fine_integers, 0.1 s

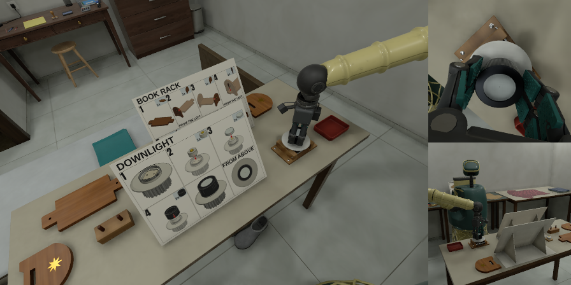R 647 -238 79, 0 0 -100, 46 -89 0, 59. Camera 385 289 680, 56 -35 -75, -62 -78 -11
64666,-23751,7939,-30519,-7448,38,5929

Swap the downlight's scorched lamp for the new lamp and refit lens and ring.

64723,-23710,7792,-30536,-7342,48,7360
